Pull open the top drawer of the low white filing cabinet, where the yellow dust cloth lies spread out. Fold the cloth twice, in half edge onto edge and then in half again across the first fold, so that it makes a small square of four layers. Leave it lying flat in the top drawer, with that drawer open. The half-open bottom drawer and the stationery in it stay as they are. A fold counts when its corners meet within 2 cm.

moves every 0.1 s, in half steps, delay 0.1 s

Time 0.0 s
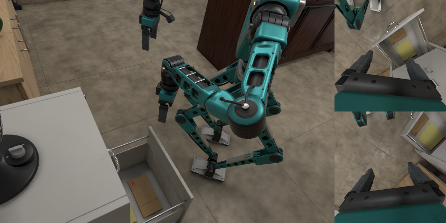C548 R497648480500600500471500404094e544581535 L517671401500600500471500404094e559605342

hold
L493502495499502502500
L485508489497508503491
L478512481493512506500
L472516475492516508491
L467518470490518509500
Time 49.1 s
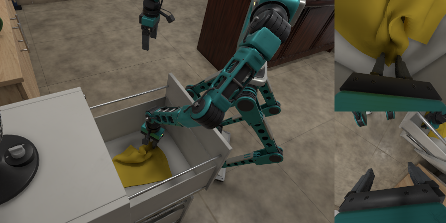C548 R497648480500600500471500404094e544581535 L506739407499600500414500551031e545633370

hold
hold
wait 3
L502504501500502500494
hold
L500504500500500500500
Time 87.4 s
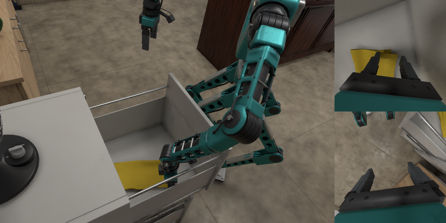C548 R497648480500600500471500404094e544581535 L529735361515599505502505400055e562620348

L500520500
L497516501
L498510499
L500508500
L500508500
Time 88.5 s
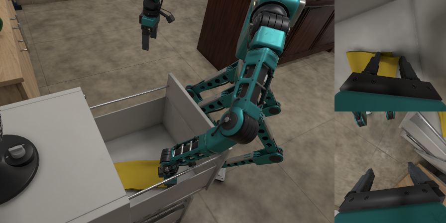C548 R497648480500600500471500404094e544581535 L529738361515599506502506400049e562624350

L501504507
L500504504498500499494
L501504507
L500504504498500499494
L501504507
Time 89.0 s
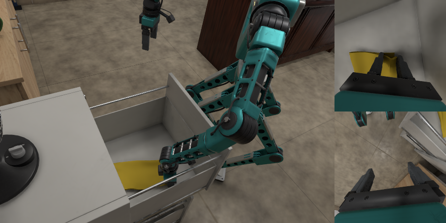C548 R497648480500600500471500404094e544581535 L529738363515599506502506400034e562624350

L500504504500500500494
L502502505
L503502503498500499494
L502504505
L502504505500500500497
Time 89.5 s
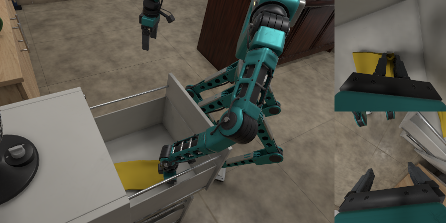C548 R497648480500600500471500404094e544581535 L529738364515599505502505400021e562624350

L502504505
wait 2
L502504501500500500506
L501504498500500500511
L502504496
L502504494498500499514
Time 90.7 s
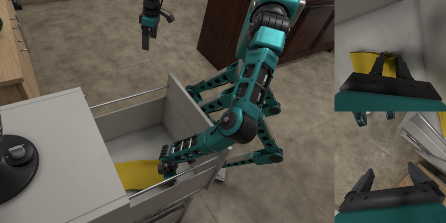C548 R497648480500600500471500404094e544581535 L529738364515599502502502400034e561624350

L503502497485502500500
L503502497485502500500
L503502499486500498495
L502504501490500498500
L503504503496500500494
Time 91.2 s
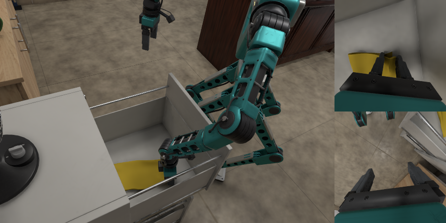C548 R497648480500600500471500404094e544581535 L529738364515599492501492400028e560624351

L504506502498500499495
L503506503498500499494
L503504503498500499495
L503506503
hold
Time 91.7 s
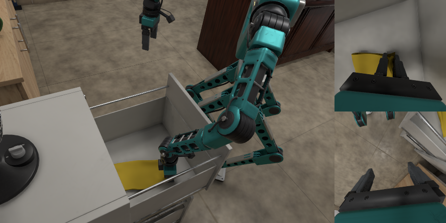C548 R497648480500600500471500404094e544581535 L529738365515599492501492400019e560624351

hold
L503502503500500500497
L502500505500500500494
L503500503
L503498503499500497496
L502498505
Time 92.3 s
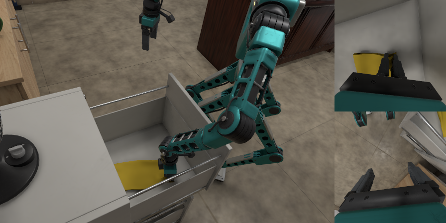C548 R497648480500600500471500404094e544581535 L529737366515599492501492400009e560624351

L501500507500500500497
L501500507
L499500506
hold
L499500502500500500497
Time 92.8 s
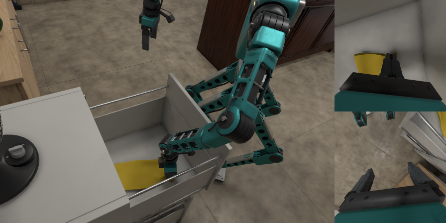C548 R497648480500600500471500404094e544581535 L529737367515598492501492400005e560624351

L501498503
L500492504
L501488503500500500504
L503486503502500501500
L502486505503500499500
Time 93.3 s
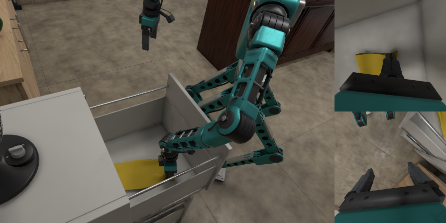C548 R497648480500600500471500404094e544581535 L529735368515599492501492400004e560622350

L501486507
L498486506
L498488504
L498494504502500501500
hold
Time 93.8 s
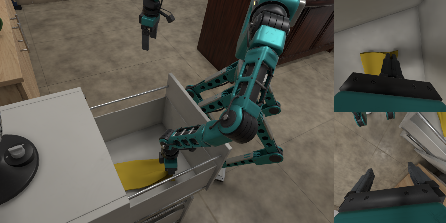C548 R497648480500600500471500404094e544581535 L529731370515599493501493400004e560620348

hold
hold
L499496502501498498500
L498492506502496494500
L494490508503496493500
L493488510504496491500
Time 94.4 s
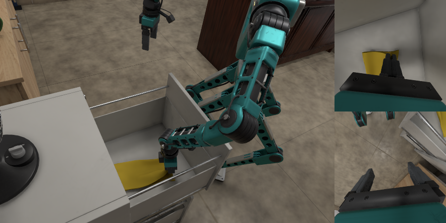C548 R497648480500600500471500404094e544581535 L529730371519598495503495400004e559620349

L493486512504496491500
L492486514507494490500
L492486514507494490500
L492484514505494489500
L494486515505494489500
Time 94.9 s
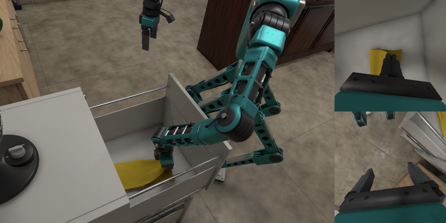C548 R497648480500600500471500404094e544581535 L527726374527596501507499400004e557621350

L494486513506496492500
L495488511505496493500
L497492507502496494500
L498496504502498496500
hold
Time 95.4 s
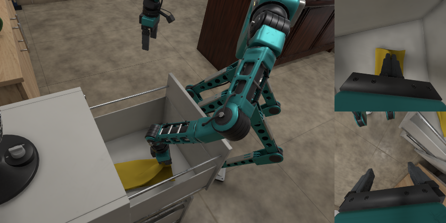C548 R497648480500600500471500404094e544581535 L525723377534594506511502401004e556621351

hold
hold
hold
hold
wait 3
L500506500500498500500
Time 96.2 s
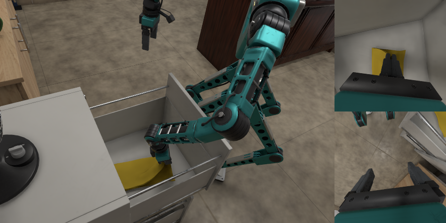C548 R497648480500600500471500404094e544581535 L525723377534594506511502401004e556621351

L503510499
L503512499498496499500
L503516497
L505518498499496497500
L507518499499494497500
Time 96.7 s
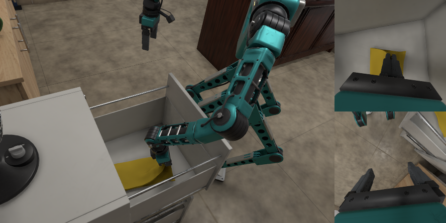C548 R497648480500600500471500404094e544581535 L526727376535594506513501401004e556624353

L505520498
L504522495500496500500
L504520495500496500500
L504518495498496499500
L504518495
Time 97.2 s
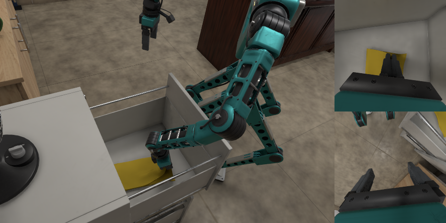C548 R497648480500600500471500404094e544581535 L528733375535593506517500402004e556628356

L503518497500498500500
L503514497499498502500
L503510497
L503506499498498499500
hold
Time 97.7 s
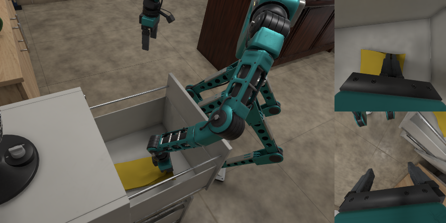C548 R497648480500600500471500404094e544581535 L528736375535593506519499402004e556630357

hold
hold
L500500496500500500514
L500498491500500500520
L501498487
L503500488500500500521
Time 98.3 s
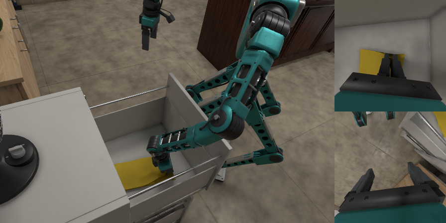C548 R497648480500600500471500404094e544581535 L528736373535593506519499402020e557629357

L504500486
L504500486500500500515
L504500486
L504498486500500500513
L503498488
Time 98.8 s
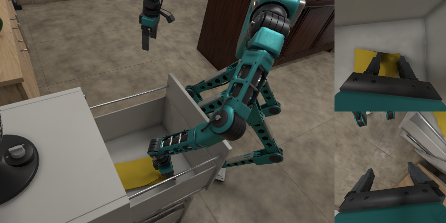C548 R497648480500600500471500404094e544581535 L530736369535593506519499402057e557629356

L502498490
L499494493
L494488498501502503500
L493484501501504503500
L493480501501504503500
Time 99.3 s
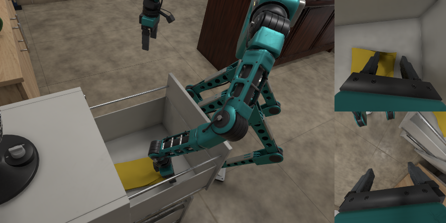C548 R497648480500600500471500404094e544581535 L529733368534594506517500401058e558626354

L491478500501504503500
L491480500501504503500
L491482500
L492486499502502501500
L494492499
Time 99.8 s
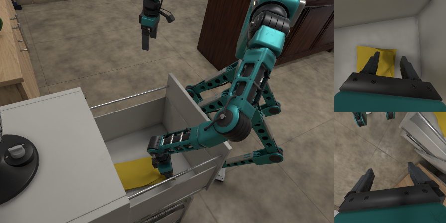C548 R497648480500600500471500404094e544581535 L527728368532594505514501401058e558623351

hold
hold
hold
L497498501499506502503e494492499
L494494499500512504500
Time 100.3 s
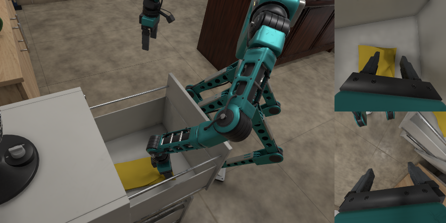C548 R497648480500600500471500404094e544581535 L526727368531595505511501401060e557622351

L489492500504516506500
L491494500505518504495
L488492502504520506500
L487490501504524506500
L485490500506526507500
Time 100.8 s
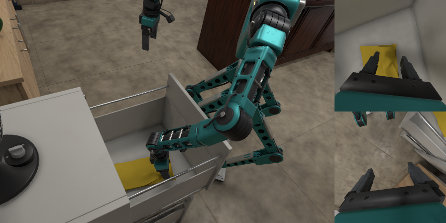C548 R497648480500600500471500404094e544581535 L523725368527596503491505401056e557619350

L482492501506526507500
L481490503505528509500
L481488503507530509500
L481490503507532509500
L481490505507532509500
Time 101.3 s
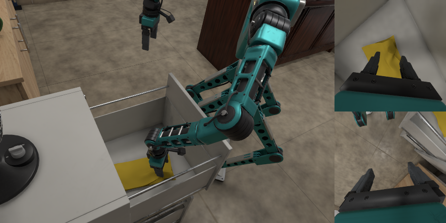C548 R497648480500600500471500404094e544581535 L518723369520598502465509407056e556617348

L480490502507532509500
L478490501505532509500
L480492502503534508500
L480492502503534508500
L480494502501534507500
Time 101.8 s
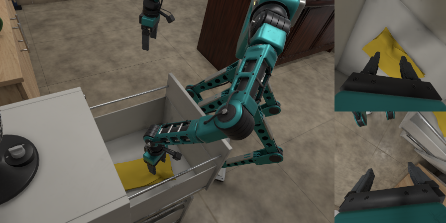C548 R497648480500600500471500404094e544581535 L512720369512599501437508423056e556615348

L478494501501532507500
L480494502502532505500
L478494499502532505500
L480496500501530507500
L480496500501528507500
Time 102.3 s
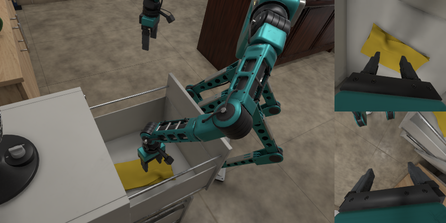C548 R497648480500600500471500404094e544581535 L506718369505600499415504448056e554615348

L483496499502526505500
L483496499502524505500
L483498499500522504500
L485498500500520504500
L488498502501516503500
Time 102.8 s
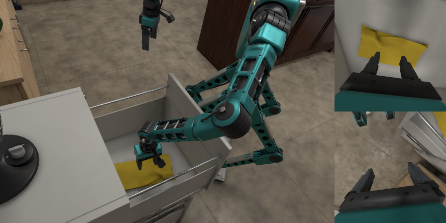C548 R497648480500600500471500404094e544581535 L502718369501600500405501468056e554615349

L491498500501514503500
L496500500
hold
hold
L500512500
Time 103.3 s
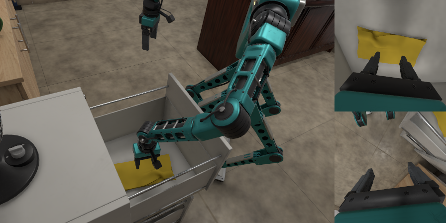C548 R497648480500600500471500404094e544581535 L501718369500600500404500472056e553615349

L500526500500502500497
L500536500500502500507
L502542501500502500505
L502544501
L500544500
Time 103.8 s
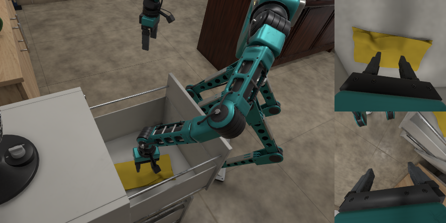C548 R497648480500600500471500404094e544581535 L501729369500600500403500474051e553622354

L497538501
L499530502499502502500
L500524500
L503524499
L503520499
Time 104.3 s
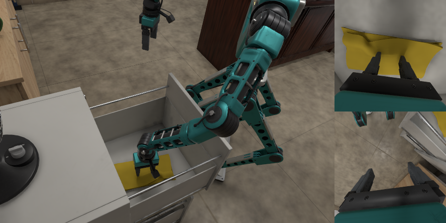C548 R497648480500600500471500404094e544581535 L501736369500600500403500475051e552629359

L500516500
L498514499
L499512502
hold
L499508502500500500495
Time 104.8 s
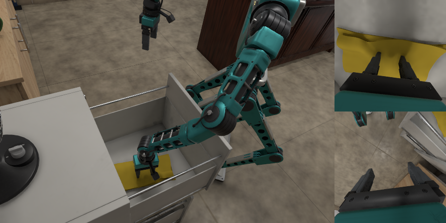C548 R497648480500600500471500404094e544581535 L501738369500600500403500475051e551630361

hold
hold
hold
L504508502500500500496
hold
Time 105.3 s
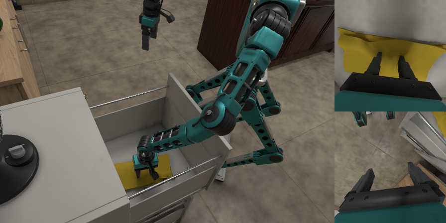C548 R497648480500600500471500404094e544581535 L500738369500600500403500474043e551631361

L504508502500500500496
hold
L504508502501500498495
hold
L502508501500500500495
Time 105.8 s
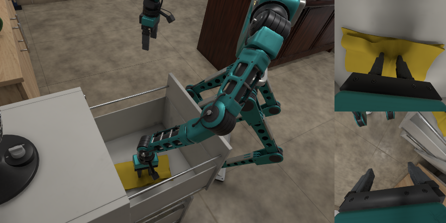C548 R497648480500600500471500404094e544581535 L500738369500600500403500474035e551631361

hold
L504508500500500500495
hold
hold
hold
L504508502500500500495
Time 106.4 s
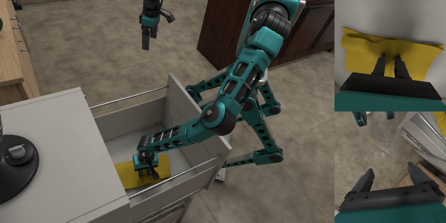C548 R497648480500600500471500404094e544581535 L500738369500600500403500474024e551631361

hold
L502508501500502500496
hold
L504508500501500498494
hold
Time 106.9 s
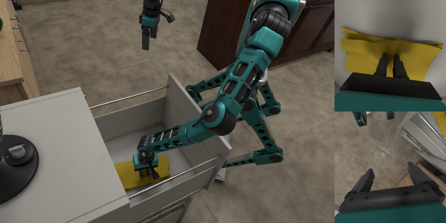C548 R497648480500600500471500404094e544581535 L500738369500600500403500474015e551631361

L504508502500500500496
hold
L504508500500500500496
hold
L504508500501500498497
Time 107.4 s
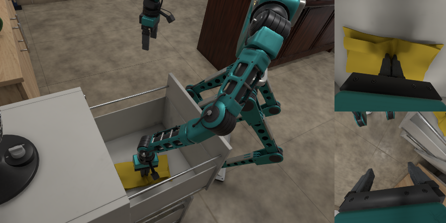C548 R497648480500600500471500404094e544581535 L500738369499600500403499474006e551631361

hold
hold
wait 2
L504504500
L504498502
L504492502
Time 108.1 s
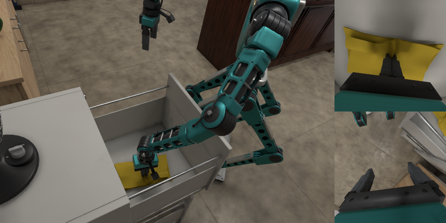C548 R497648480500600500471500404094e544581535 L500738369500600500403500474005e551630361

L504484500
L503478499
L502474501
L499476502
L500476500
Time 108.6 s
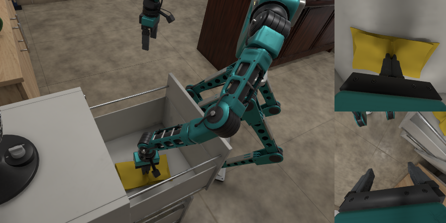C548 R497648480500600500471500404094e544581535 L501731369500600500403500474005e552626356

L500480500
L498482499
L500490500e494486493
Le494492498
hold
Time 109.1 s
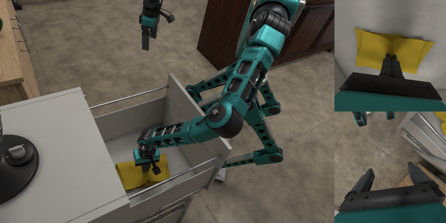C548 R497648480500600500471500404094e544581535 L501728369500600500403500474005e552622354

L500500500
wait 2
L500506500
L499512502
L501516503
L500518500
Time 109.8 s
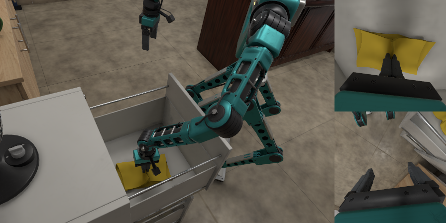C548 R497648480500600500471500404094e544581535 L501730369500600500403500474005e552624355

L500520500
L500520500
L500520500
L500518500
L500516500
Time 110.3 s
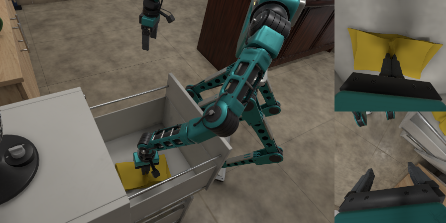C548 R497648480500600500471500404094e544581535 L501735369500600501403500474005e551628359

L500514500500500500514
L500508500499500502505
L500506500499500502511
L500506500
L500504500501500498513
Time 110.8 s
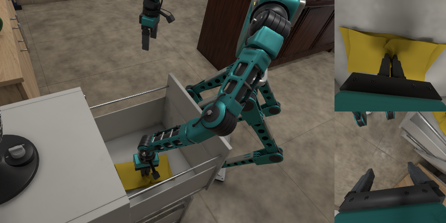C548 R497648480500600500471500404094e544581535 L501738369499600500403499474013e551630361

L501504498
L501506498500500500507
hold
L503506499498500499508
hold
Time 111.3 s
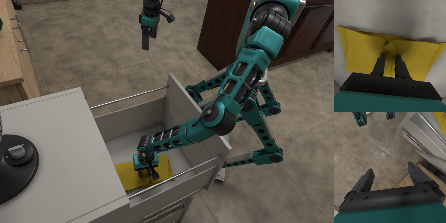C548 R497648480500600500471500404094e544581535 L500738369499600500403499474033e551630361

L502506501500500500508
hold
L504504500501500498507
hold
L502506501500500500508
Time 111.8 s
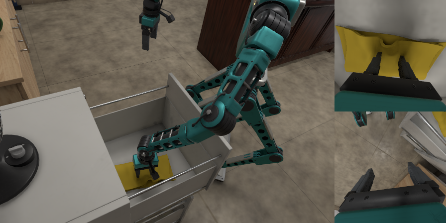C548 R497648480500600500471500404094e544581535 L500738369500600500403500474050e551630361

hold
hold
hold
L504506500501500498507
hold
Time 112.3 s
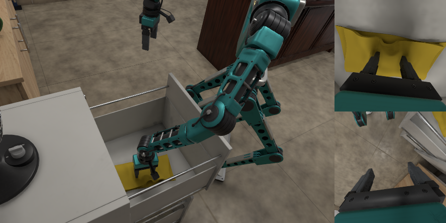C548 R497648480500600500471500404094e544581535 L500738369499600500403499474063e551630361

hold
hold
L504508500498502499507
hold
hold
hold
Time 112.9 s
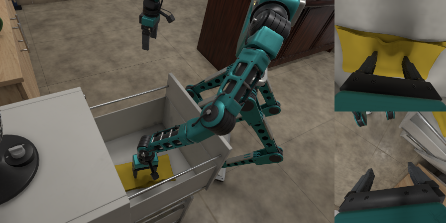C548 R497648480500600500471500404094e544581535 L500738369499600500403499474069e551630361

L504506500501500498507
hold
L504506500500500500500
hold
L502508501500500500507
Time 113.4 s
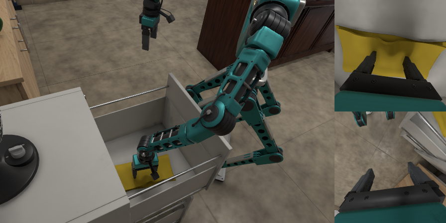C548 R497648480500600500471500404094e544581535 L500738369499600500403499474079e551630361

hold
hold
hold
L504506500500500500507
hold
hold
